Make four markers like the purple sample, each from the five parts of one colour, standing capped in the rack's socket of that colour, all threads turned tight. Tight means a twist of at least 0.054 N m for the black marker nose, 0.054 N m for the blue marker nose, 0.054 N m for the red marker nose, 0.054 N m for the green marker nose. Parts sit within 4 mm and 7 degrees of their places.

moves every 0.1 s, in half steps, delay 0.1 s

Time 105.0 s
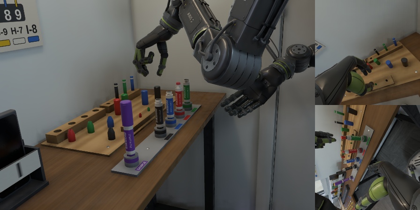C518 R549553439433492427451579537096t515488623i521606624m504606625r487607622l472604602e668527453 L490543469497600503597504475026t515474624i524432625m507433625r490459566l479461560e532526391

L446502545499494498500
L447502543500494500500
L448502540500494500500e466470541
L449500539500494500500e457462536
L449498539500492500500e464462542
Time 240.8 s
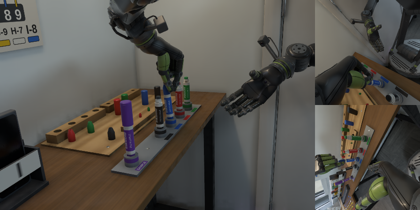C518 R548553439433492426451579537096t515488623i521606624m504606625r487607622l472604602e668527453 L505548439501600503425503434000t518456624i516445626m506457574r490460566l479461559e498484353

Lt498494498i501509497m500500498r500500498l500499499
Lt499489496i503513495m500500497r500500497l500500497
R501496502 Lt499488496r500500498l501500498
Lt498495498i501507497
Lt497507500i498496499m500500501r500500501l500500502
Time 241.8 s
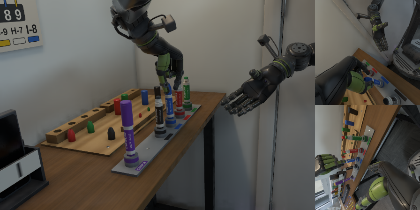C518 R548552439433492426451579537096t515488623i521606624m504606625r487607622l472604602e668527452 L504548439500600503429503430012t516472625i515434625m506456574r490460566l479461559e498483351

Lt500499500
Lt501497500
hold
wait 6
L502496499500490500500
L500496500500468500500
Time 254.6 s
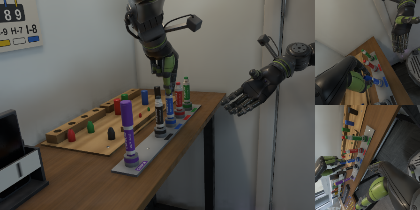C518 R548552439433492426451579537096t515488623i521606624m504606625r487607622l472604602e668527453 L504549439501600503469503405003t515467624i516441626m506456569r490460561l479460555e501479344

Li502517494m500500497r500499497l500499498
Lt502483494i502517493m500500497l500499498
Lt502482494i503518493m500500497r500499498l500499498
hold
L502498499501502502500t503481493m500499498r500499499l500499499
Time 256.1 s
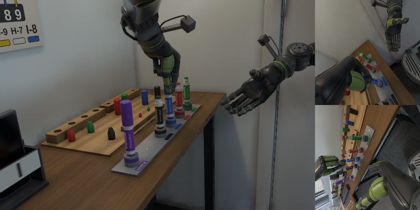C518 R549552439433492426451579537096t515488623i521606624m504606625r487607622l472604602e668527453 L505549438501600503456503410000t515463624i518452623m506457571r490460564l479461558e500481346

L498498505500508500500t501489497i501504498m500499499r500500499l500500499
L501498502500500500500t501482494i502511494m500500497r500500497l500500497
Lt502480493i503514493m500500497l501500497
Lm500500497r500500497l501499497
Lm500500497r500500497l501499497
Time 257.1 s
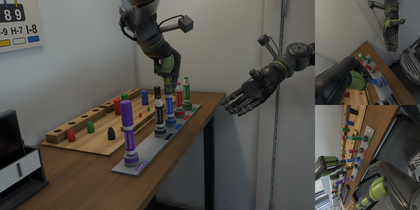C518 R548552439433492426451579537096t515488623i521606624m504606625r487607622l472604602e668527453 L505549438502600503453503412000t515459623i518453623m506456566r490459559l479460553e500481346

Lm500499498r500499498
L498498505m500499498
Lm500499499r499499499l500499499
hold
Lr499499499
Lr500499499
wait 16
R501496502 L501498502500500500500
hold
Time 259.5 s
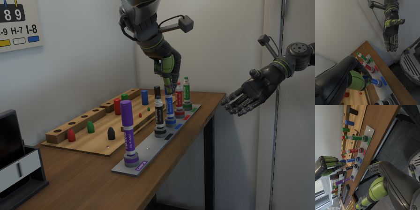C518 R548552439433492426451579537096t515488623i521606624m504606625r487607622l472604602e668527453 L505549438502600503453503412000t515459623i518453623m506455563r490457556l478458551e500481346

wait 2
Lt504484494i502511495
Lt503492496i500503498m500500502r500501502l500501501
Lt502507500i498487502m500501507r500502506l501501503
Lt502518501i497476502m500501507l501502507
Lt502518502i498477503l500501505
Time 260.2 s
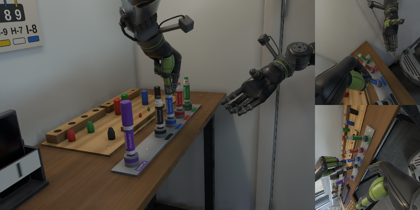C518 R548552439433492426451579537096t515488623i521606624m504606625r487607622l472604602e668527452 L505549438502600502453503412000t514460623i517452623m506456566r490458558l478459552e500481346

Lt500513501i498481501m500500502r500500502
Li500493500m500500502r500500502l500500502
Li500499500m500500502r500500502
Lm500500502r500500502
Lm500500503r500500502l500500501
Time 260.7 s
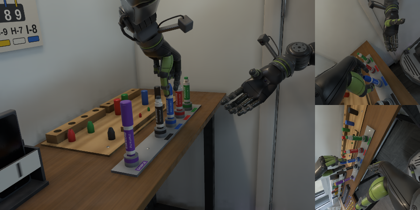C518 R548552439433492426451579537096t515488623i521606624m504606625r487607622l472604602e668527452 L505549438502600503453503412021t515478624i515428625m506456572r490459564l479460558e500481346

hold
Ll500501501
Lr500501501
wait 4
L503494501
hold
hold
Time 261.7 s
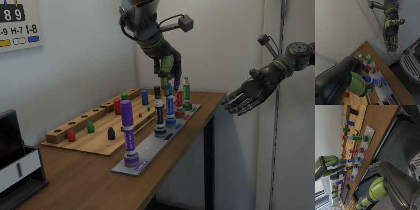C518 R548552439433492426451579537096t515488623i521606624m504606625r487607622l472604602e668527452 L505549438502600503453503412021t515478624i515428625m507456574r490460566l478461560e500481346

L500498500
hold
L501496502
L501488502
L500478504
L499474503
L501474502500498500500
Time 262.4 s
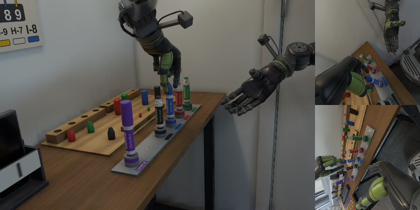C518 R548552439433492426451579537096t515488623i521606624m504606625r487607622l472604602e668527452 L504546438502600503453503412021t515478624i515428625m507456574r490460566l478461560e500479345

L503482501500494500500
L503492501500488500500
L503498501500484500500
L501498502500482500500
L501498502498482501500
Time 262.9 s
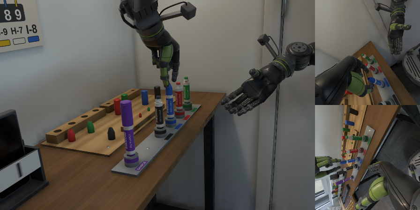C518 R548552439433492426451579537096t515488623i521606624m504606625r487607622l472604602e668527452 L504543438502600503460503408021t515478624i515428625m507456574r490460566l478461560e500477344

L503496501498480501500
L503496501500478500500
L501496502500476500500
L501496502500476500500
L501498502500474500500
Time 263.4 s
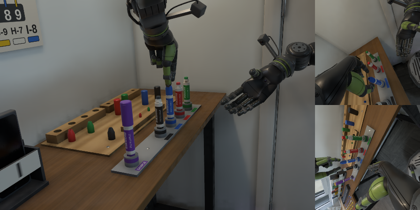C518 R548552439433492426451579537096t515488623i521606624m504606625r487607622l472604602e668527452 L504542438501600502479503402021t515478624i515428625m507456574r490460566l478461560e501475342

L501498502500474500500
L501498502498472501500
L501498502498472501500
L501498502500472500500
L501498502500470500500
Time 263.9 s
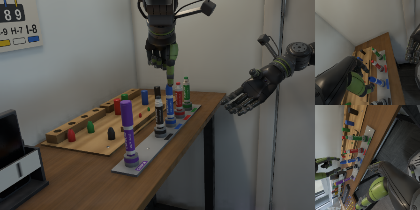C518 R548552439433492426451579537096t515488623i521606624m504606625r487607622l472604602e668527452 L504542438501600502507502400021t515478624i515428625m507456574r490460566l478461560e502476340

L501496502498470501500
L501496502498470501500
L501496502500470500500
L501496502500468500500
L501496502500468500500
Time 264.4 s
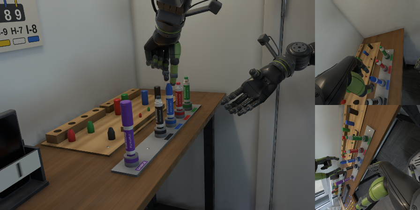C518 R548552439433492426451579537096t515488623i521606624m504606625r487607622l472604602e668527452 L504542439500600502533502406021t515478624i515428625m507456574r490460566l478461560e504479340

L501496502498470501500
L502498504498470501500
L502498504498468501500
L501498502498470501500
L501498502500472500500
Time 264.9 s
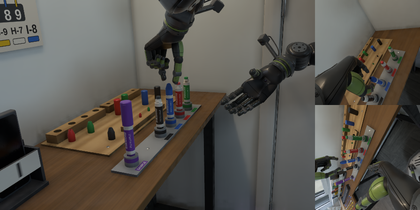C518 R548552439433492426451579537096t515488623i521606624m504606625r487607622l472604602e668527452 L503541439500600501562501421021t515478624i515428625m507456574r490460566l478461560e507490343

L501498502500470500500
L502498504498470501500
L502496504498472501500
L501496502498474501500
L501496502498476501500e506524524
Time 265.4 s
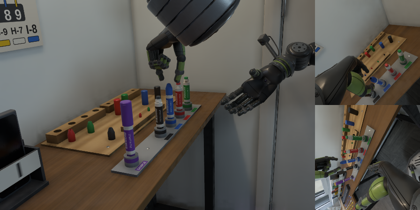C518 R548552439433492426451579537096t515488623i521606624m504606625r487607622l472604602e668527452 L503541439500600501581501441021t515478624i515428625m507456574r490460566l478461560e511500349

L501498502498476501500e504522524
L501498502500476500500
L501498502499478498500
L499498503498480501500
L501498502498480501500
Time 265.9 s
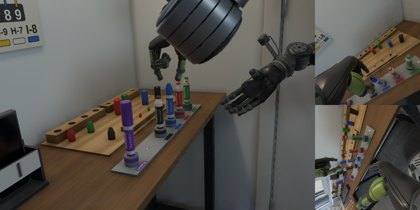C518 R548552439433493426451579537096t515488623i521606624m504606625r487607622l472604602e668527452 L503540439500600500591500459021t515478624i515428625m507456574r490460566l478461560e512505354

L501498502500482500500
L501498502500484500500
L501498502498486501500
L503498501498492501500
hold
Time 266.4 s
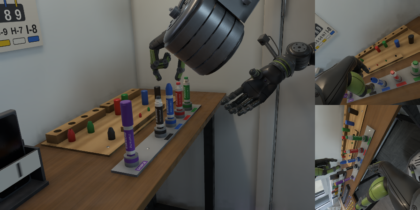C518 R548552439433492426451579537096t515488623i521606624m504606625r487607622l472604602e668527452 L503540439500600500597500474021t515478624i515428625m507456574r490460566l478461560e514509359

hold
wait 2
L501500502
L501502502
hold
hold
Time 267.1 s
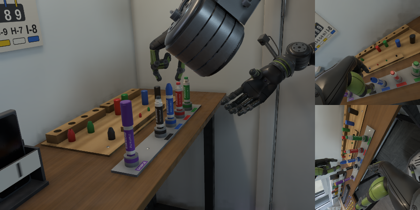C518 R548552439433492426451579537096t515488623i521606624m504606625r487607622l472604602e668527452 L503541439500600499597500475021t515478624i515428625m507456574r490460566l478461560e515510360

hold
Lt500501500i500499500
Lt500508502i501490502m499499510
Lt500520502i504478502m498487534
Lt500528500i504475500m497460547
Lt501526497i506477496m500440537
Li505487497m502457517
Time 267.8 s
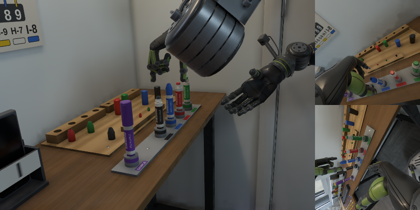C518 R548552439433492426451579537096t515488623i521606624m504606625r487607622l472604602e668527452 L503541439500600499597500475068t515502626i519404627m504433618r490460566l478461560e515510360

Li504493498m502475502
Lm501490499
hold
L501500502t500489501i500512501m500512500
L501506502i500512501m500513500
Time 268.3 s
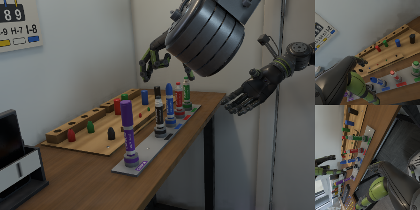C518 R548552439433492426451579537096t515488623i521606624m504606625r487607622l472604602e668527452 L503541439500600499597500475096t515512623i524394624m506394625r490460566l478461560e515510360

L503510501t500485501i500512500m500512500
L502512499t500488500i500510500m500512500
L502514499t500487500i500512500m500512500
L504516500t500487500i500512500m500512500
L504516500502500499500t500488500i500511500m500512500
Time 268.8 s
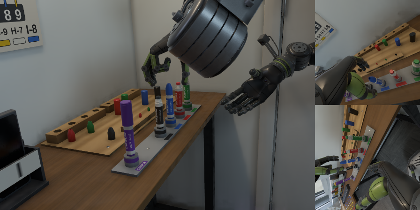C518 R548552439433492426451579537096t515488623i521606624m504606625r487607622l472604602e668527452 L503544439500600499597500475063t515492624i523414626m506415625r490460566l478461560e516510359

L503514501t500490500i500512500m500512500
L500512500t500491500i500505500m500505500
L503512501t500498500i500506500m500504500
L503508501t500497500i500503500
hold
